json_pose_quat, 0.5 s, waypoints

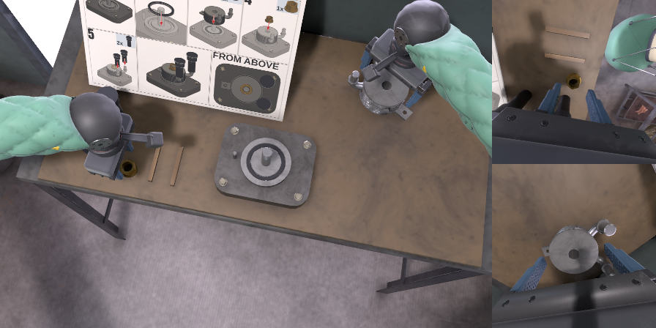R 782 -500 71, 0 0 -100, 70 71 0, 110. L 623 33 73, 0 1 -100, -96 29 0, 48. Camera 319 -196 1047, 29 -1 -96, -2 -100 1
{"right": {"position": [0.782, -0.500, 0.071], "rotation": [0.000, -0.378, -0.926, 0.001], "gripper": 0.110}, "left": {"position": [0.623, 0.033, 0.073], "rotation": [0.001, -0.595, 0.803, 0.003], "gripper": 0.048}}

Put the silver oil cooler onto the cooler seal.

{"right": {"position": [0.781, -0.500, 0.042], "rotation": [0.000, -0.378, -0.926, 0.000]}, "left": {"rotation": [0.001, -0.595, 0.804, 0.002]}}
